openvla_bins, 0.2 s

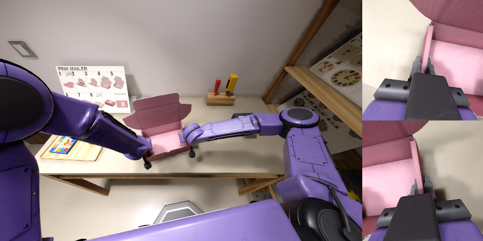R 24 94 694, -15 17 97, 95 -23 19, 13. L -197 137 645, -15 19 97, 95 -23 19, 13. Base. Camera 617, 0 -64 -77

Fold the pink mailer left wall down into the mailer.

128 128 128 128 128 128 11 128 129 128 128 128 128 15 128 128 128
